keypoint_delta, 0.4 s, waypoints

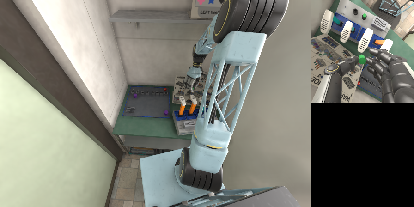R 304 614 682, 4 99 -17, -86 -5 -50, 17, tips 0 -21 177, 30 28 178, 0 19 180, -30 27 178. Base. Camera 951, 0 77 64, 100 0 0

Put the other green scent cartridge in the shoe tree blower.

R601520390481499486504500506t500507498i500501500m500489497r500501500 B500500500
